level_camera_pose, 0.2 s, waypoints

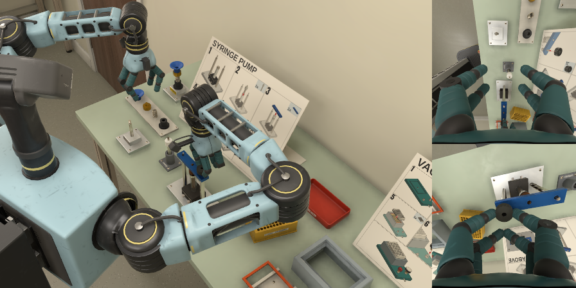R -17 896 829, 8 100 4, -43 0 90, 22, tips 19 -19 131, 19 19 131, -19 6 127, -19 -7 127. L -204 817 1050, -1 100 0, 80 0 60, 51, tips 19 34 131, 19 -34 131, -19 -34 131, -19 34 131. Base. Camera 1069, 0 70 71, 100 0 0
R496724457508600504457500590022t500500500i500500500m500500500r500500500 L449704513499600500580500560051t500500500i500500500m500500500r500500500 B500500500

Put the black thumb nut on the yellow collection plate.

R496723457508600504457500590008t500513496i500481493m500496498r500504498 L449704513499600500580500560052m500499500
